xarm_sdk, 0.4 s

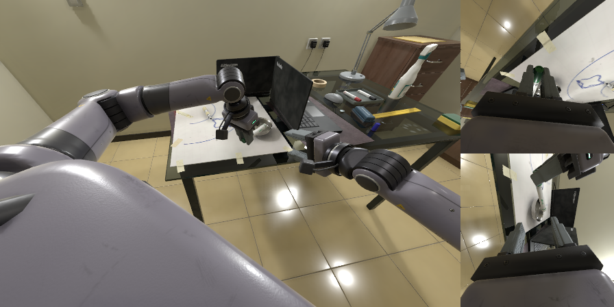R 525 103 884, 46 79 -39, 13 38 92, 54. L 512 247 848, 36 -6 -93, 14 99 -1, 19. Camera 127 47 1185, 60 41 -69, 57 -82 0
right.set_servo_cartesian([524.7, 103.1, 884.1, 113.1, 4.3, 151.5])
right.set_gripper_position(488)
left.set_servo_cartesian([512.2, 247.2, 848.2, -179.4, 21.1, 172.2])
left.set_gripper_position(170)

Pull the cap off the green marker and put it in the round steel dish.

right.set_servo_cartesian([560.4, 139.7, 857.4, 99.7, 1.1, 146.2])
left.set_servo_cartesian([517.7, 240.5, 857.5, -179.7, 21.5, 158.6])
left.set_gripper_position(0)
